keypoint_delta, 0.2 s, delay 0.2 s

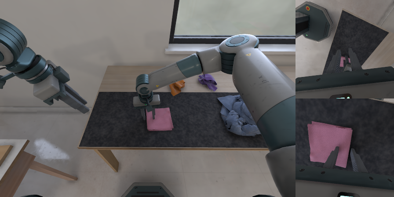R 8 614 389, 9 100 0, -99 9 -5, 42. L -236 359 275, 23 97 13, -50 0 87, 28. Base. Head 0 49. Camera 636, 0 75 66, 100 0 0

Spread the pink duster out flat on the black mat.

R499506500500500499500499500 L500500500
